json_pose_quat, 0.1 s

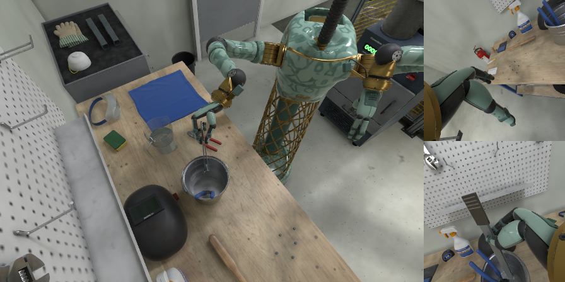R 551 -321 367, 84 21 -50, 23 -97 -2, 0, tips 13 32 103, 14 45 104, 6 38 53. L 378 95 338, 0 0 -100, -100 0 0, 81, tips 13 10 103, 18 -89 104, 3 -89 105. Camera 857 -204 906, -49 -15 -86, -24 97 -3
{"right": {"position": [0.551, -0.321, 0.367], "rotation": [0.067, -0.860, -0.096, -0.497], "gripper": 0.000, "thumb": [0.013, 0.032, 0.103], "index": [0.014, 0.045, 0.104], "middle": [0.006, 0.038, 0.053]}, "left": {"position": [0.378, 0.095, 0.338], "rotation": [0.000, 0.707, -0.707, -0.002], "gripper": 0.081, "thumb": [0.013, 0.010, 0.103], "index": [0.018, -0.089, 0.104], "middle": [0.003, -0.089, 0.105]}}

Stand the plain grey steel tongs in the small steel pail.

{"right": {"position": [0.533, -0.325, 0.322], "rotation": [0.079, -0.849, -0.088, -0.516], "thumb": [0.019, 0.061, 0.087], "index": [0.020, 0.017, 0.086]}, "left": {"position": [0.377, 0.095, 0.338], "rotation": [0.000, 0.707, -0.707, -0.001]}}
